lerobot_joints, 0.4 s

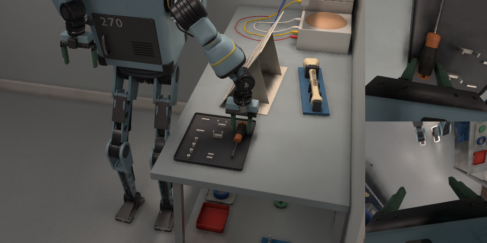R joints 169 -1 -147 139 -39 22 -112, 278 -111 203, 0 0 -100, 0 100 0, 110. L joints 123 12 139 111 90 35 -115, 292 520 17, -1 1 -100, 0 -100 -1, 46. Torso joints 482. Base. Camera 1792 782 1060, -79 -26 -55, -29 96 -2
{"right_j1.pos": 168.5, "right_j2.pos": -0.9, "right_j3.pos": -147.0, "right_j4.pos": 138.7, "right_j5.pos": -39.3, "right_j6.pos": 22.1, "right_j7.pos": -112.5, "right_grip.pos": 100, "left_j1.pos": 122.6, "left_j2.pos": 12.5, "left_j3.pos": 138.5, "left_j4.pos": 110.7, "left_j5.pos": 89.9, "left_j6.pos": 35.5, "left_j7.pos": -115.4, "left_grip.pos": 42, "t1.pos": 482.0, "forward.pos": 0.0, "left.pos": 0.0, "turn_left.pos": 0.0}

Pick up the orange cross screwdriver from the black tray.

{"right_j1.pos": 168.5, "right_j2.pos": -0.9, "right_j3.pos": -147.0, "right_j4.pos": 138.7, "right_j5.pos": -39.3, "right_j6.pos": 22.1, "right_j7.pos": -112.5, "right_grip.pos": 100, "left_j1.pos": 122.6, "left_j2.pos": 12.5, "left_j3.pos": 138.5, "left_j4.pos": 110.7, "left_j5.pos": 90.0, "left_j6.pos": 35.5, "left_j7.pos": -115.5, "left_grip.pos": 36, "t1.pos": 482.0, "forward.pos": 0.1, "left.pos": -0.1, "turn_left.pos": 0.0}
